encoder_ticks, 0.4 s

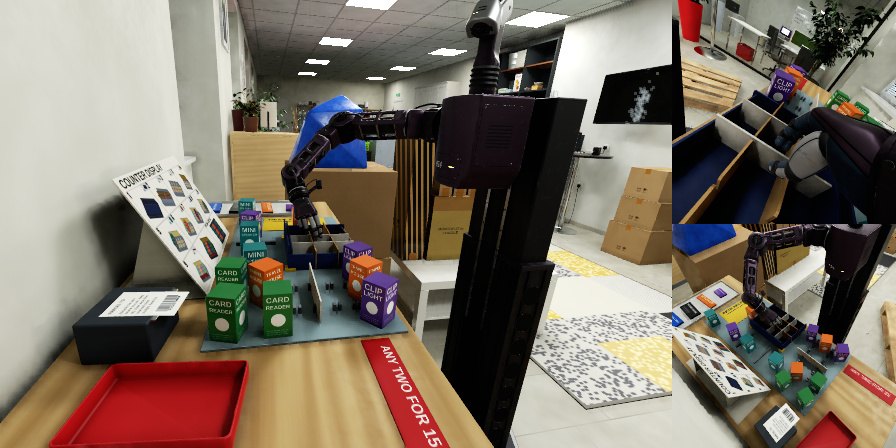R joints 89 41 -127 80 -24 54 92, 441 -125 62, -28 12 -95, -4 99 14, 20, tips 12 23 105, 20 55 105, 6 56 105, -8 33 55, -18 33 49. Torso joints 758. Base. Camera 583 772 386, -21 -93 -30, -98 21 4
3064,2512,607,2960,1778,2664,3094,20,12,23,105,20,55,105,6,56,105,-8,33,55,-18,33,49,758,0,0,2048

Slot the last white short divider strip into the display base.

3140,2556,644,3031,1732,2701,3193,25,12,21,105,20,58,105,6,58,105,-8,34,55,-18,33,50,761,0,0,2048
